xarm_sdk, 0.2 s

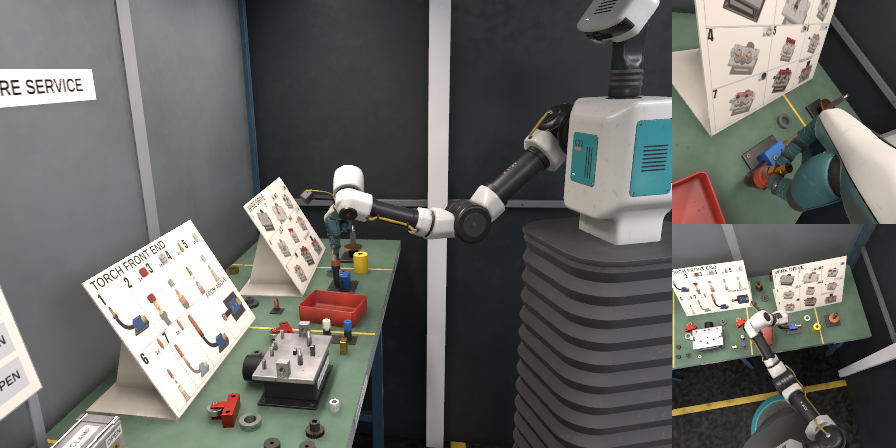R 580 -300 150, 0 0 -100, 10 -100 0, 2, tips 15 34 124, 16 58 126, 7 45 63, -10 42 56, -22 42 51. Base. Camera 775 1044 600, -14 -95 -27, -99 16 -4
arm.set_servo_cartesian([579.7, -300.1, 150.5, -179.9, 0.2, 5.7])
arm.set_gripper_position(18)
arm.move_thumb(15.3, 34.4, 124.4)
arm.move_index(15.8, 58.1, 125.9)
arm.move_middle(6.9, 44.9, 62.7)
arm.move_ring(-10.0, 42.4, 56.0)
arm.move_little(-21.9, 41.6, 50.9)
base.move(0.0, 0.0, 0.0)

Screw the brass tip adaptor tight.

arm.set_servo_cartesian([579.2, -300.3, 150.3, -180.0, 0.3, 3.0])
arm.set_gripper_position(0)
arm.move_thumb(16.5, 49.3, 119.6)
arm.move_index(18.2, 43.4, 120.7)
arm.move_middle(6.9, 44.4, 62.9)
arm.move_ring(-10.1, 42.7, 55.9)
arm.move_little(-21.5, 41.6, 50.8)
